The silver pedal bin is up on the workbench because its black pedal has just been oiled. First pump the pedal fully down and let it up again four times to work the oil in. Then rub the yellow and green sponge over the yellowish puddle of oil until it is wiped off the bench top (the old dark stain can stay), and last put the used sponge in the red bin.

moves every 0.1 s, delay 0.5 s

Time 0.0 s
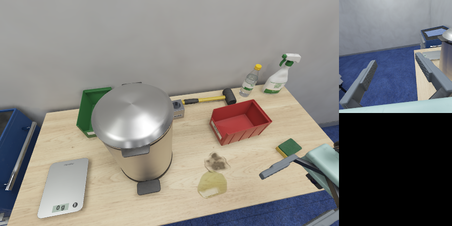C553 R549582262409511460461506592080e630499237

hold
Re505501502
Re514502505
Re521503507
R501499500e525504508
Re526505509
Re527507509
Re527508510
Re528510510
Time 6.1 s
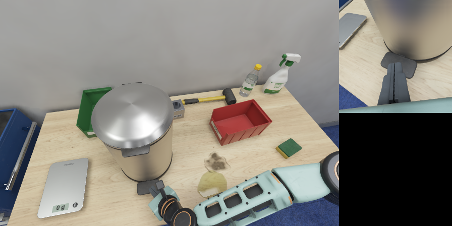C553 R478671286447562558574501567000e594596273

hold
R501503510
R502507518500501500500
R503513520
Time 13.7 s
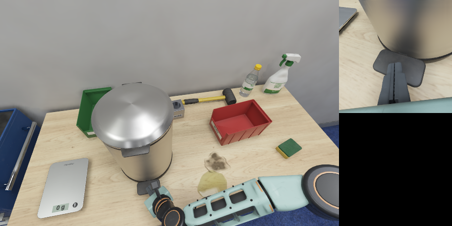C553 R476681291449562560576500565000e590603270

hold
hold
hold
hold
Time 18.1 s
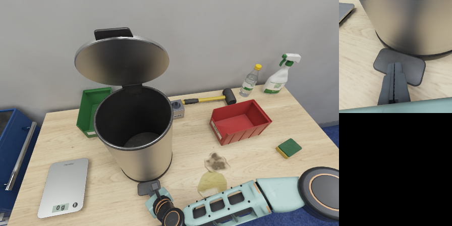C553 R477683291449562559576500565000e590603270

R508486489
hold
hold
R500500500
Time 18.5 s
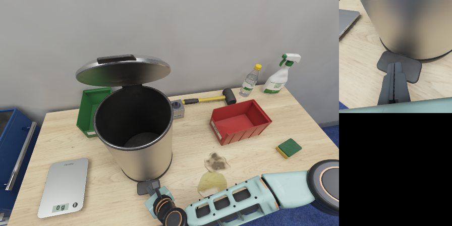C553 R478674289449562559576500565000e593597272

hold
hold
hold
hold
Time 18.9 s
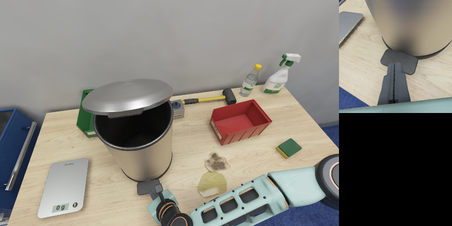C553 R480671286449562559576500565000e594595273

R513497504500504500540
R527494509499509500540
R544489515499515500540
R555487519499518500540
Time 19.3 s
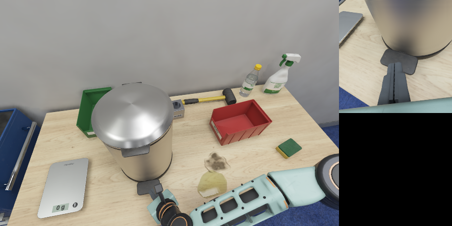C553 R480671286449563559576500565000e594595273

R562487521500521500540e534496513
R565488521500522500540
R566489521499522500537
R566490521499522500500
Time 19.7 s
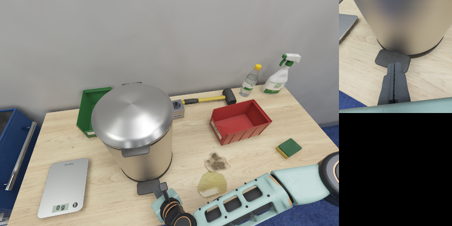C553 R489669289455563563582501557003e599593275

R567492521500522500500
R568493520500522499500
R568495520499522499500
R568496519499522500500e536503504
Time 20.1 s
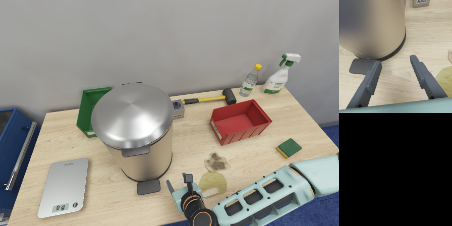C553 R512665297473563572594501534080e612591280

R568498519499522500500
R567500518499522500500
R567501519500522499500
R567502518500522499500
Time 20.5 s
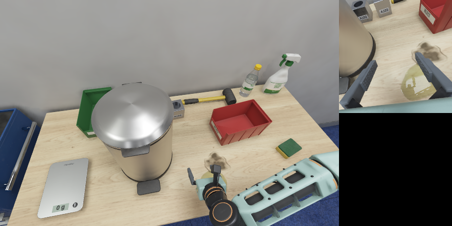C553 R537662305494564577600501507080e625589283

R567504518499522500500
R567505517499522500500e533492498
R567506516499522500500e531492496
R566507516500522499500e527486497
